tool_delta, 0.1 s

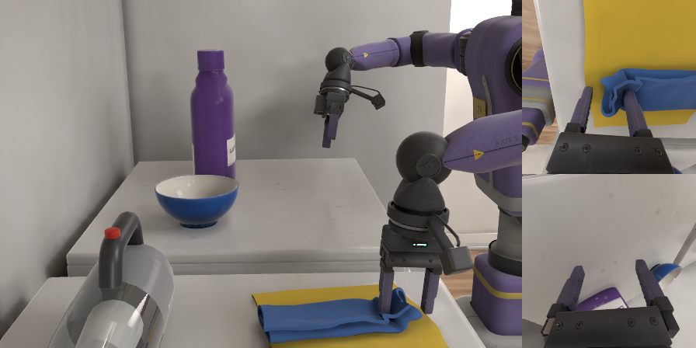R 144 285 1298, -17 88 -45, 4 -45 -89, 68. L 170 351 669, -7 100 -1, -100 -7 -6, 42. Camera 381, 0 27 96, 100 2 0

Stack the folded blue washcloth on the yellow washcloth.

R500500500 L500497492499500500499
